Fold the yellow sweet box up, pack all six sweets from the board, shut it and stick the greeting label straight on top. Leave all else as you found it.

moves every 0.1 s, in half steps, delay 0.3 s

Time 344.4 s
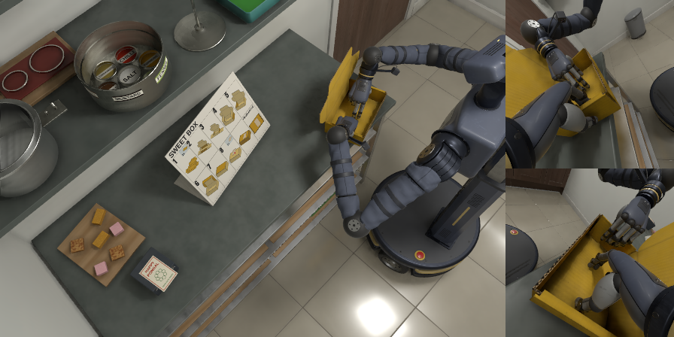C563 R582892510499600499459499409068t518505624i521590626m505585625r488531564l479538554e658873557 L566887474504599513452513413012t514467625i521440627m504441623r486441619l473438609e560869375

hold
L493520492497496497500
Ri500499501m499516501 L493516494
Ri500498502m498517501 L495512495
Ri500496502m498517500 L495506497499496496500
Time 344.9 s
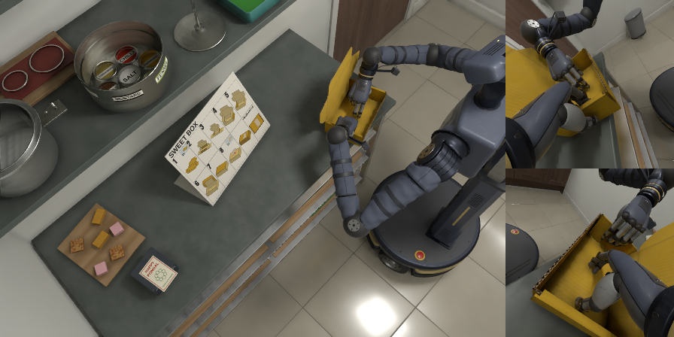C563 R582892510500600500459500409066t518505624i521592625m505581624r488531564l479538554e658873557 L566887474504599513452513413011t514467625i521440627m504441623r486441619l473438609e560869376

Rm498516499 L497500497504496493500
Ri499497500m500505500 L495498497510496490500
Ri498498499m501494501 L495496497514498491500t502491498
L497494497516498491500t502487497m501510495r502511494
Ri499502499m501491501 L497492497516498491500t503483496i500503499r502512493
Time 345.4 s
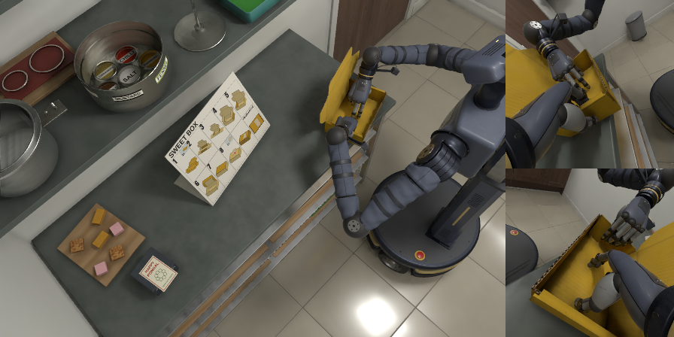C563 R582892510499600499459498409078t518503624i522589626m502603624r488531564l479538554e658873557 L566886474508598516453517413005t514465625i521444626m504445622r487445619l473438609e561870374

Ri500503499m501487500 L497494497514498493500t504477494i500504498m500510494r502512493
Ri501504499m501484500 L497494497511496494500t504471491m500511494
Ri501501500m501486500 Lt505467487r503513493
Rm501496501 L496494499504498499500
Rt500499500i500498501m500501501
